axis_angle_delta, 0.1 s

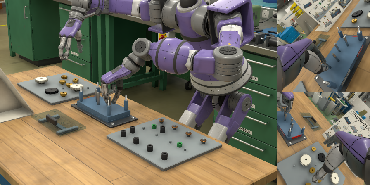R 476 -267 162, 1 0 -100, 90 43 0, 96, tips 15 -12 123, 24 106 124, 6 106 125, -10 41 66. L 519 58 70, 5 -5 -100, -86 50 -7, 0, tips 15 -36 124, 16 -58 125, 7 -45 62, -10 -43 56. Base. Camera 1408 1311 662, -59 -73 -34, -78 63 1

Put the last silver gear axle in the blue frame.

right position: 0.0 0.0 0.0; thumb: 0.0 0.1 0.0; index: 0.0 0.0 0.0; middle: 0.0 0.0 0.0; ring: 0.0 0.0 0.0
left position: 0.0 0.0 2.0; gripper: 0.6; thumb: 0.0 0.6 0.0; index: -0.1 -0.6 0.0; middle: 0.0 0.0 0.2; ring: 0.0 0.1 0.2
base: 0.0 0.0 0.0
